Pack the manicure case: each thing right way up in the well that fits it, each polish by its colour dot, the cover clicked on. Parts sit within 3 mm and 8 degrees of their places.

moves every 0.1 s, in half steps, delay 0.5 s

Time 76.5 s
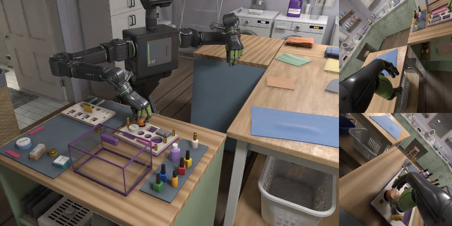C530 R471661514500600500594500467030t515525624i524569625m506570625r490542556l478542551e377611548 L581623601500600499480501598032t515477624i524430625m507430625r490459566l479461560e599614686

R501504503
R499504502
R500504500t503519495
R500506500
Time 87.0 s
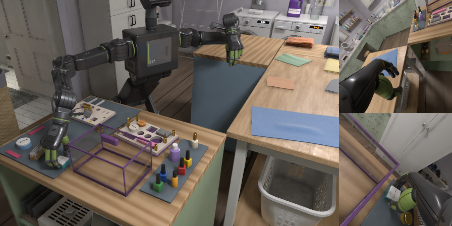C530 R403666447500600500470500405035t515522624i524572625m506572625r491540559l479540554e383612542 L581623601500600499480501598032t515477624i524430625m507430625r490459566l479461560e598614687

Rr499501499l500501499
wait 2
R501490503
R500480504
R500468504
R500458504
R503446510
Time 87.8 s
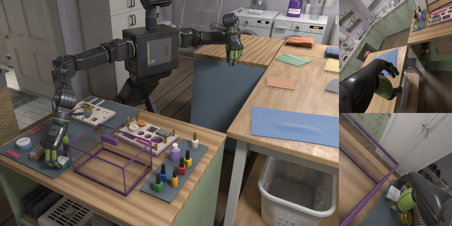C530 R403666447500600500470500405035t515522624i524572625m506572625r490542556l478542551e383612542 L581623601500600499480501598032t515477624i524430625m507430625r490459566l479461560e598614687

R506438522
R511444546499502502500
R519456569499504502500
R523474581500504500500
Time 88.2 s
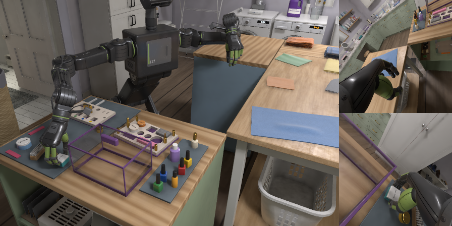C530 R403663447500600500470500405035t515522624i524572625m506572625r490542556l478542551e382611542 L581623601500600499480501598032t515477624i524430625m507430625r490459566l479461560e598614687

R523486585503504499500
R526494589503504499500
R530498590502504501500
R533496589502504501500e477508530
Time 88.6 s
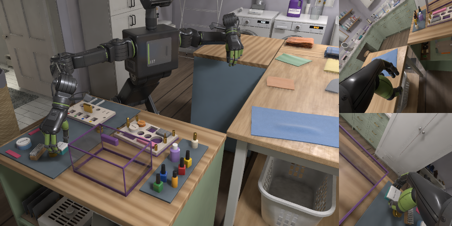C530 R405651452500600500469500405035t515522624i524572625m506572625r490542556l478542551e379609545 L581623601500600499480501598032t515477624i524430625m507430625r490459566l479461560e598614687

R539494585502506501500
R547494580503506499500
R557496573501506498500t500519495r500501499
R567498562502506501500
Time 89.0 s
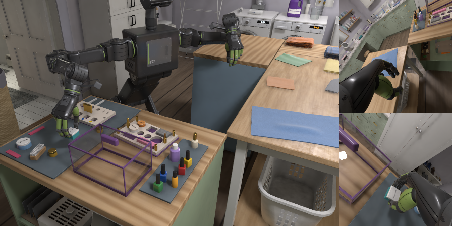C530 R410647470500600500466500406035t515522624i524572625m506572625r490542556l478542551e371609554 L581623601500600499480501598032t515477624i524430625m507430625r490459566l479461560e598614687

R577498549502506501500
R587500536503508499500e550490441
R592500525503508499500
R593500516502508501500e573484433 Le500496504
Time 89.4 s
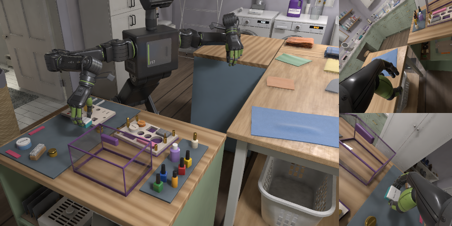C530 R418647489499600499462499407035t515522624i524572625m506572625r490542556l478542551e368610559 L581623601500600499480501598032t515477624i524430625m507430625r490459566l479461560e599615686

R592500514500508500500
R589496510500508500500
R586500512502506501500
R588500512500506500500e585476457
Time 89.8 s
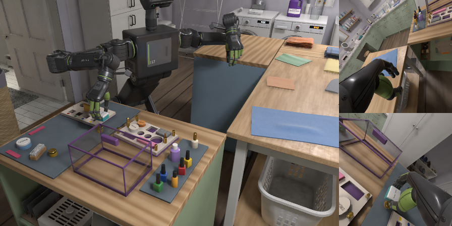C530 R434646500499600499457499410035t514522624i524572625m506572625r490543556l478542551e374609550 L580623601500600499480501598032t515477624i524430625m507430625r490459566l479461560e599614686

R589500510501508498500e590456466
R585504509501508498500e588450476
R578512510500506500500e585454483
R555530508498504499500t503519496e565466490
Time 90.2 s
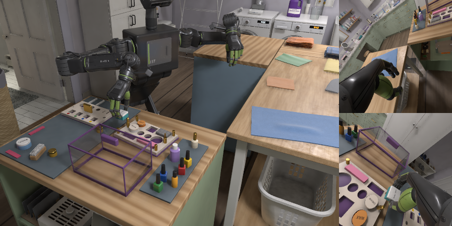C530 R454646503499600500452499412035t514522624i524572625m506572625r490543556l478542551e392607536 L581623601500600499480501598032t515477624i524430625m507430625r490459566l479461560e598614687

R531548504e539488494
R512552503501502498500
R501542503
R499528502
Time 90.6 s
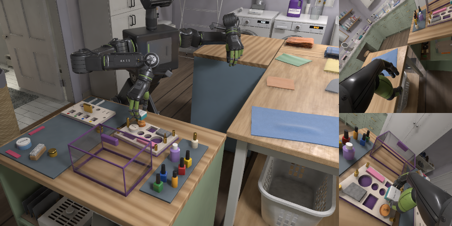C530 R474647505499600500447500415035t514522624i524572625m506572625r490543556l478542551e411599528 L581623601500600499480501598032t515477624i524430625m507430625r490459566l479461560e599614687

R499518502
R499508502
hold
hold
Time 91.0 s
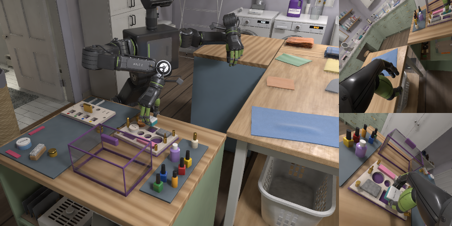C530 R483657506499600500445500417035t515522624i524572625m506572625r490543556l478542551e422596526 L581624601500600499480501598032t515477624i524430625m507430625r490459566l479461560e598614687

hold
hold
hold
R497498501
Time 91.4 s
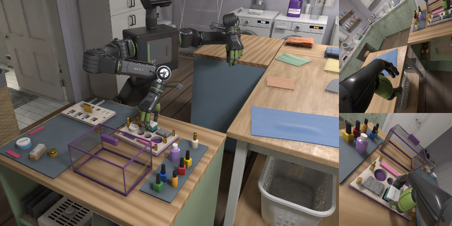C530 R483662506499600500445500417035t515522624i524572625m506572625r490543556l478542551e422598526 L581623601500600499480501598032t515477624i524430625m507430625r490459566l479461560e598614687

R496500500
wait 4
R500500500
R500502500
R500504500
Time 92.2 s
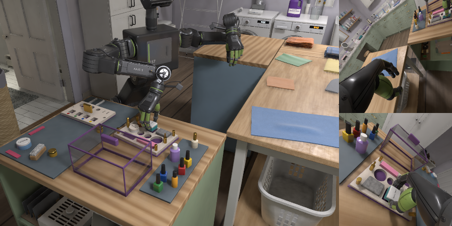C530 R482662506500600500445500417035t515522624i524572625m506572625r490543556l478542551e422598526 L581623601500600499480501598032t515477624i524430625m507430625r490459566l479461560e598614687

R499504502500498500500
R499504502
R499506502
R499506502
R497506501
R497504501
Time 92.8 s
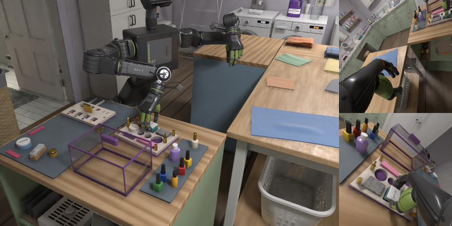C530 R483663506500600500445500416035t515522624i524572625m506572625r490543556l478542551e422599526 L581623601500600499480501598032t515477624i524430625m507430625r490459566l479461560e598614687

R497504501t501519495
R497504501
hold
hold
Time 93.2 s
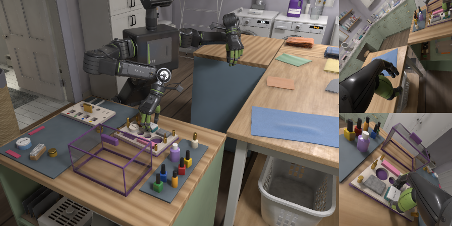C530 R483664506499600500446500416035t515522624i524572625m506572625r490543556l478542551e423599526 L581623601500600499480501598032t515477624i524430625m507430625r490459566l479461560e598614687

hold
hold
Rt500510498i500495499m500496499
Rt500501500i500499500m500499500
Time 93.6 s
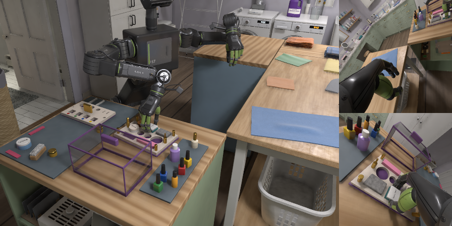C530 R483665506499600500446500416035t515522624i524572625m506572625r490543556l478542551e423600526 L581623601500600499480501598032t515477624i524430625m507430625r490459566l479461560e598614687

Rt500498500i500502500m500502500
Rt500496500i500504500m500504500
Rt500496500i500505500m500505500
hold
Ri500501500r500499502l500499501
Rr500498506l501498505
R500494500i500500501r500499505l500498504
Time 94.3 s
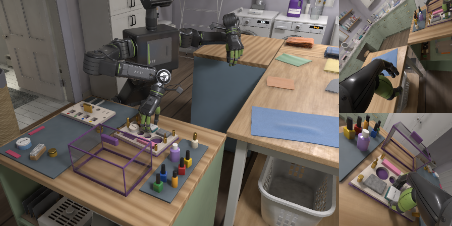C530 R483665506499600500446500416038t515520625i524573625m506573625r490543556l478542551e423600526 L581623601500600499480501598032t515477624i524430625m507430625r490459566l479461560e598614687

R500486500i500501500r500499507l501498506
R499476502l500499504
R498470504r500499504l500499504
R499470502r500500502l500500502
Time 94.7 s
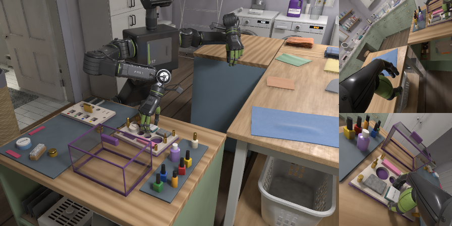C530 R483665506499600500446500416046t514517625i524577625m506578625r490542556l478542551e423600526 L581623601500600499480501598032t515477624i524430625m507430625r490459566l479461560e598614687

R498472499e501482503
R498480499r500500501
hold
hold
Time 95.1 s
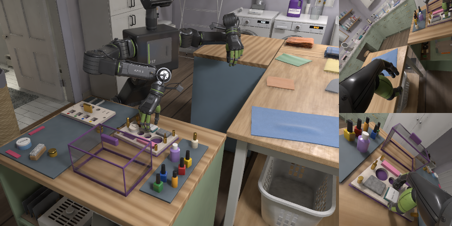C530 R483663506500600500446500416047t514516625i524578625m506578625r490540564l479539558e422599526 L581623601500600499480501598032t515477624i524430625m507430625r490459566l479461560e598614687

hold
R497490501
R497482501
R493470501
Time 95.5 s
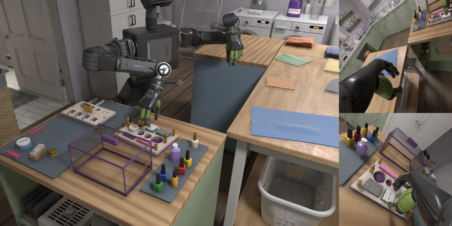C530 R483657506500600500446500416047t514516625i524578625m506578625r490540566l479539559e422596526 L581623601500600499480501598032t515477624i524430625m507430625r490459566l479461560e598613687

R484460502500496500500i500499500e481478509
R462464504500490500500e455478514
R440474504500486500500
R422486500500480500500
R410500498500476500500t501502500m500499500
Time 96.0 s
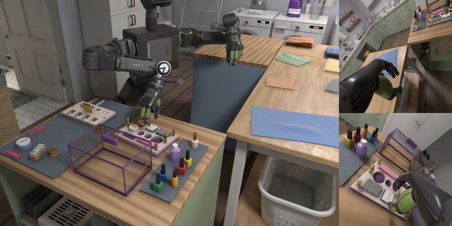C530 R483656506499600500446500416047t514516625i524578625m506578625r490540566l479539560e422595526 L581623601500600499480501598032t515477624i524430625m507430625r490459566l479461560e598614687

R406502498500476500500t500501500
R404500497500476500500t500502500
R405498495500476500500t500500499i500499500
R406498496500476500500t500501500i499500500m500499500
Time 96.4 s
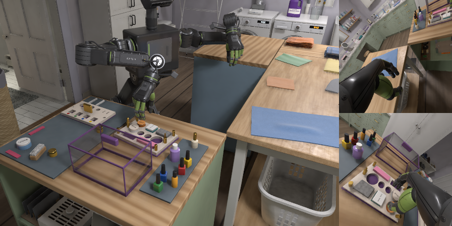C530 R476649506500600500451500413046t515516625i524577625m506578625r490540566l479539560e412592529 L581623601500600499480501598032t515477624i524430625m507430625r490459566l479461560e598614687

R408498499500476500500i500499500
R409502501499476502500i500500501
R419510501499478502500i500499500e444562583
R435520499500482500500e463556569
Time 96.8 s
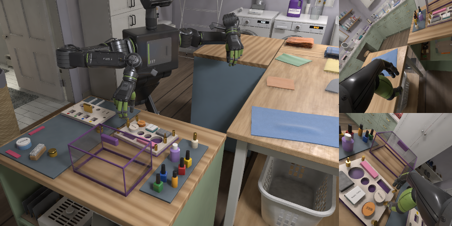C530 R455649505500600500468500405045t515517625i524577625m506577625r490540566l479539560e387600539 L581623601500600499480501598032t515477624i524430625m507430625r490459566l479461560e598614687

R461530499500490500500
R483536499500496500500
R494530500
R497518501
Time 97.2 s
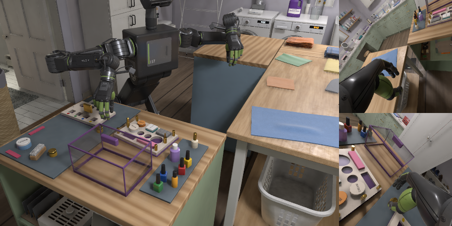C530 R435649504500600500486500401043t515518624i524577625m506576625r490540566l479539560e368613558 L581623601500600499480501598032t515477624i524430625m507430625r490459566l479461560e598614687

hold
R502500501
hold
hold
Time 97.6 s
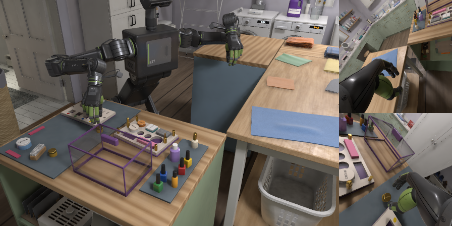C530 R425655504500600500495500400043t515518625i523576625m506576625r490540566l479539560e362621569 L580623601500600499480501598032t515477624i524430625m507430625r490459566l479461560e598614687

hold
hold
hold
R502498501
hold
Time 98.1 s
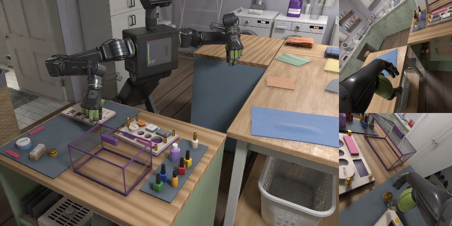C530 R425658504500600500495500400043t515518625i523576625m506576625r490540566l479539560e362621570 L581623601500600499480501598032t515477624i524430625m507430625r490459566l479461560e598614687

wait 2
R501504503500498500500
R501508503
R500516504
R500522504
R501524503
R501524503
R500518500
R500512500
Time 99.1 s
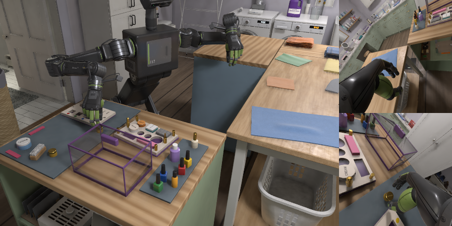C530 R425659504500600500496500400043t515518625i523576625m506576625r490540566l479539560e362621570 L581623601500600499480501598032t515477624i524430625m507430625r490459566l479461560e598614687

hold
hold
hold
Rt500512500i500489500m500488500
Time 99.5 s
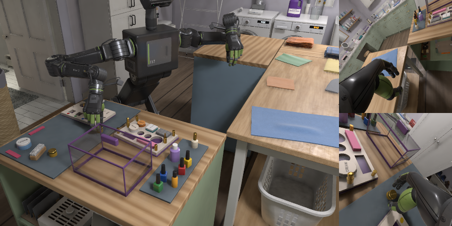C530 R425664505500600500496500400043t515518625i523576625m506576625r490540566l479539560e361621571 L581623601500600499480501598032t515477624i524430625m507430625r490459566l479461560e598614687

hold
Rt500511500i500489500m500489500
Rt500504499i500499500m500498499
Rt501510497i499498499m500497498r500500497l500500498
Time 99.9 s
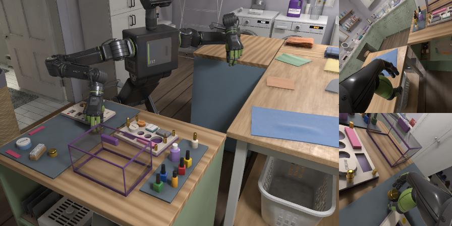C530 R425666505500600500496500400043t515518625i523576625m506576625r490540566l479539560e361621571 L581623601500600499480501598032t515477624i524430625m507430625r490459566l479461560e598614687

Rt502516495i499495498m500494497l501500497
Rt501516495i499493498m500492497r500500497
Rt501516496i499491498m500490497r500500497l501501497
Rr500500497
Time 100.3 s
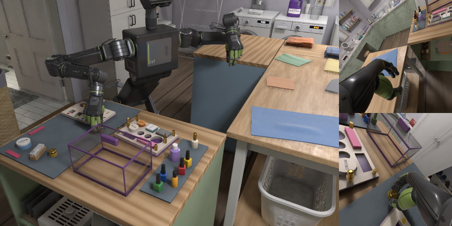C530 R425666505500600500496500400025t515527625i524566626m506566626r490540566l479539560e361621571 L581623601500600499480501598032t515477624i524430625m507430625r490459566l479461560e598614687

Rl500500498
Rt501516495r500500497l500500498
hold
Rr500501497l500501498
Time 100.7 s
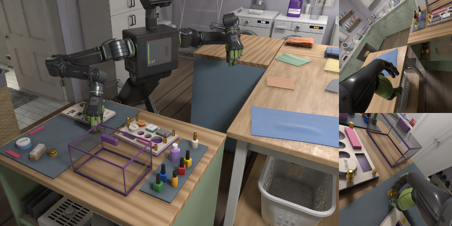C530 R425666505500600500496500400023t516529624i524567625m506567625r490540563l479539557e361621571 L581623601500600499480501598032t515477624i524430625m507430625r490459566l479461560e598614687

R500494500
R500488500
R500478500t500516495r500501499l500501499
R502466501
R504454502500498500500
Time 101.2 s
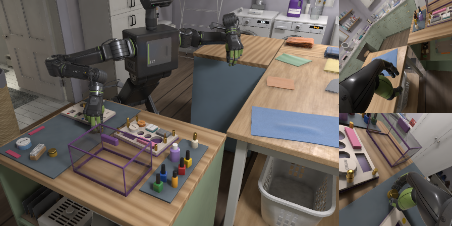C530 R425666505500600500496500400023t515529624i523566625m506566626r490540559l479540554e361621571 L581623601500600499480501598032t515477624i524430625m507430625r490459566l479461560e598614687

R507442499500496500500r500501499l500501499e505502487
R522440494500490500500
R547448487500480500500
R567464484500472500500
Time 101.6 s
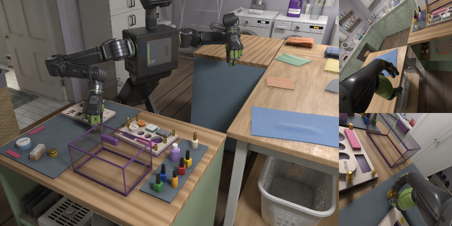C530 R425664505500600500496500400023t515529624i523566625m506566626r490541557l479541552e361621571 L581623601500600499480501598032t515477624i524430625m507430625r490459566l479461560e598614687

R576486484500468500500
R579496483500468500500
R577498482500468500500
R576498484500466500500
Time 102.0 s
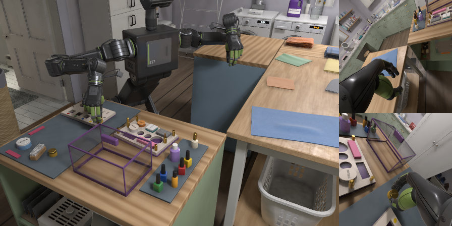C530 R427653504500600500499500400023t515529624i523566625m506566626r490542556l478542551e363620568 L580623601500600499480501598032t515477624i524430625m507430625r490459566l479461560e599614686

R575498485498466499500
R575498485498468499500e540468460
R576496488500468500500e542466461
R576496488499466497500e545468464
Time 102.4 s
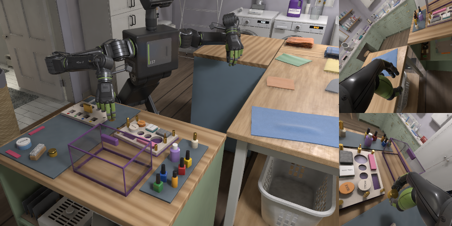C530 R443648500500600500522500403022t515529624i523566625m506566626r490542556l478542551e369613557 L581623601500600499480501598032t515477624i524430625m507430625r490459566l479461560e599614686

R575500485499466497500e547476465
R562514486500472500500
R541538491500482500500
R519548495499490497500
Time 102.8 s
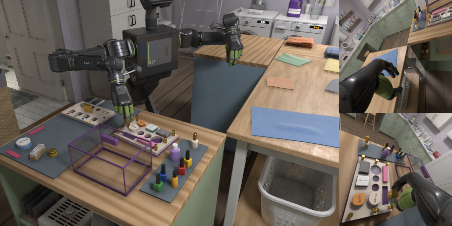C530 R460648496499600500546500411022t515529624i523566625m506566626r490542556l478542551e378606547 L581623601500600499480501598032t515477624i524430625m507430625r490459566l479461560e599614687

R506546500499496497500
R498536504
R498522504
R499512502
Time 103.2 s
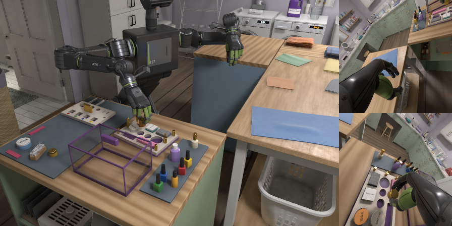C530 R476649493499600500566501425022t515529624i523566625m506566626r490542556l478542551e389600539 L581623601500600499480501598032t515477624i524430625m507430625r490459566l479461560e599614687

hold
hold
hold
hold
